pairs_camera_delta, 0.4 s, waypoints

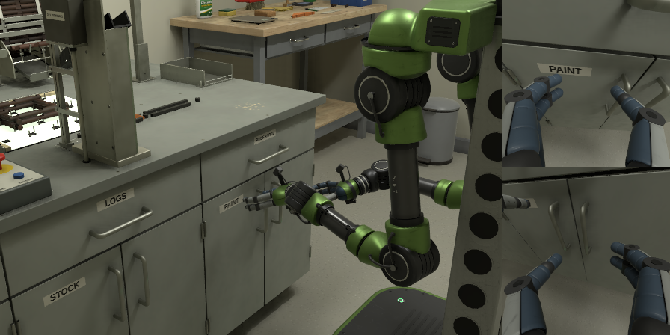R 198 94 1835, -89 21 41, 32 -35 88, 71, tips 0 -45 145, 12 44 147, -12 44 147. L 21 92 1710, -72 14 68, 63 -30 72, 72, tips 0 46 147, 12 -44 148, -12 -42 148. Camera 1310, 0 -93 -38

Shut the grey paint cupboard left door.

R: position x=+0 y=+0 z=+0 rotation rx=+0.0 ry=+0.1 rz=+0.0 thumb thumb_x=+0 thumb_y=+0 thumb_z=+0 index index_x=+0 index_y=+0 index_z=+0 middle middle_x=+0 middle_y=+1 middle_z=+0 | L: position x=+22 y=+5 z=-19 rotation rx=-0.4 ry=+0.2 rz=-0.3 grip=+18 thumb thumb_x=+0 thumb_y=+8 thumb_z=-1 index index_x=+0 index_y=-9 index_z=-1 middle middle_x=+0 middle_y=-11 middle_z=-1
